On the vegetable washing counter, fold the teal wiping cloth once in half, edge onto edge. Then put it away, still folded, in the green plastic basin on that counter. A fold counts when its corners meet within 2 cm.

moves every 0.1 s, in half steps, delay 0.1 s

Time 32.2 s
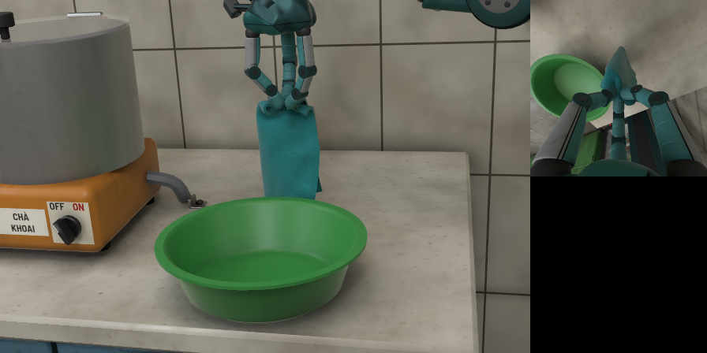C521 R499566501500600499595500530004t500491653i510506650m491505653e567529470

R489500439
R486502427
R483512424
R484524428
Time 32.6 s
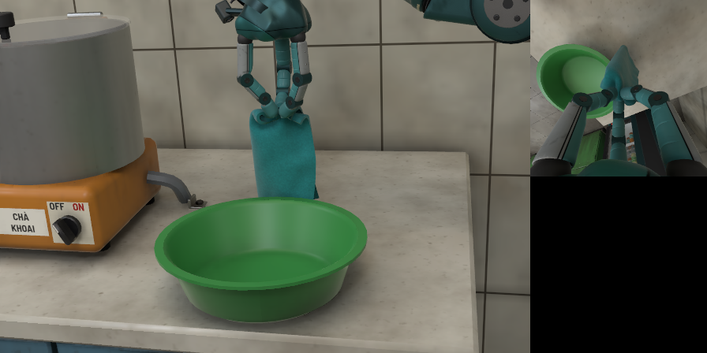C521 R497566488500600500595500530004t500491653i510506650m491505653e567532464

R486532436
R489536443
R489538448
R489538448
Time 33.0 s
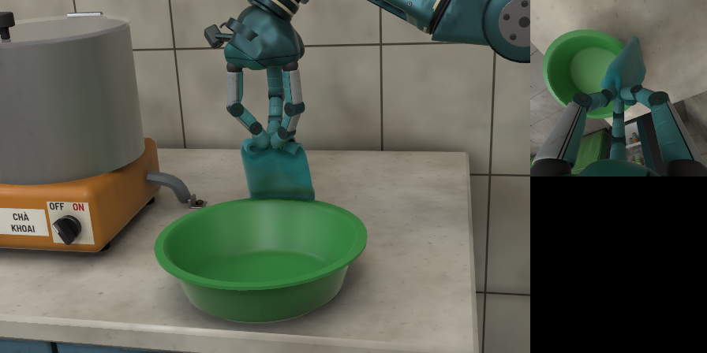C521 R494573475501600499595500530004t500491653i510506650m491505653e567536456

R488538446
R489538448
R490538450
R491538451
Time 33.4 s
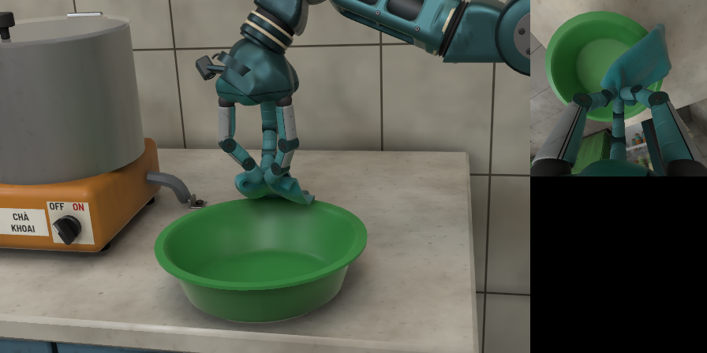C521 R492581464501600499595500530004t500491653i510506650m491505653e569539450

R490538454
R491540456
R491542458
R491542458
